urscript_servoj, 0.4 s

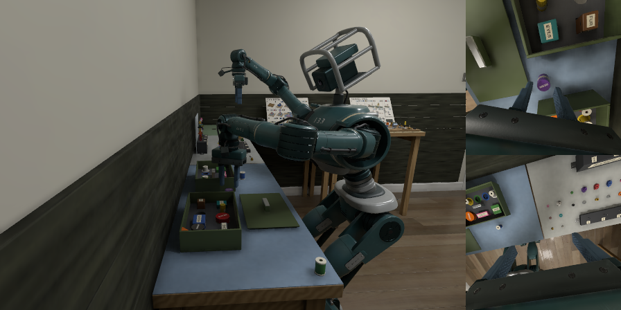R joints 151 54 -117 89 -56 115 -146, 382 -335 319, 0 0 -100, 0 -100 0, 110. L joints 100 36 -94 101 98 -91 129, 456 133 66, 0 0 -100, 90 -43 0, 41. Torso joints 246. Base. Camera 506 1009 400, -7 -96 -26, -100 7 0
servoj([2.6387, 0.9502, -2.0360, 1.5537, -0.9805, 2.0147, -2.5468]) # right
rq_move(0) # right
servoj([1.7464, 0.6248, -1.6321, 1.7555, 1.7153, -1.5888, 2.2549]) # left
rq_move(159) # left
set_torso([0.246])
set_base([0.000, 0.000, 0.0000])

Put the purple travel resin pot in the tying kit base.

servoj([2.6382, 0.9490, -2.0361, 1.5528, -0.9805, 2.0146, -2.5471]) # right
servoj([1.7249, 0.6275, -1.6409, 1.7614, 1.6943, -1.5700, 2.2556]) # left
set_base([0.000, 0.000, -0.0001])
